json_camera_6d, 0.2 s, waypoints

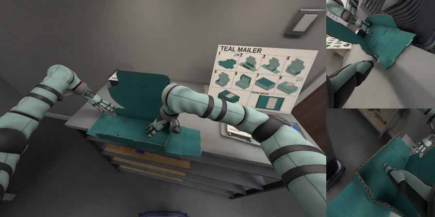R 11 110 460, 34 72 61, -90 6 44, 26, tips 47 87 62, 23 121 81, 4 130 84. L -338 0 581, -11 59 80, -98 -20 1, 23, tips 46 -88 62, 22 -119 84, 4 -128 86. Base. Head 0 31. Camera 1268, 0 -70 -71
{"right": {"position": [0.011, 0.110, 0.460], "rotation": [-0.278, 0.692, -0.666, -0.898, 0.059, 0.436], "gripper": 0.026, "thumb": [0.047, 0.087, 0.062], "index": [0.023, 0.121, 0.081], "middle": [0.004, 0.130, 0.084]}, "left": {"position": [-0.338, 0.000, 0.581], "rotation": [-0.170, 0.783, -0.598, -0.979, -0.203, 0.012], "gripper": 0.023, "thumb": [0.046, -0.088, 0.062], "index": [0.022, -0.119, 0.084], "middle": [0.004, -0.128, 0.086]}, "base": [0.000, 0.000, 0.000], "head": [-0.001, 0.549]}

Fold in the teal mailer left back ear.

{"right": {"position": [0.012, 0.116, 0.465], "rotation": [-0.278, 0.686, -0.673, -0.879, 0.101, 0.466], "gripper": 0.011, "thumb": [0.047, 0.087, 0.062], "index": [0.023, 0.120, 0.081], "middle": [0.004, 0.117, 0.097]}, "left": {"position": [-0.320, 0.000, 0.584], "rotation": [-0.171, 0.786, -0.594, -0.978, -0.207, 0.007], "gripper": 0.024, "thumb": [0.046, -0.088, 0.062], "index": [0.022, -0.120, 0.081], "middle": [0.004, -0.129, 0.085]}, "base": [0.000, 0.000, 0.000], "head": [-0.003, 0.549]}
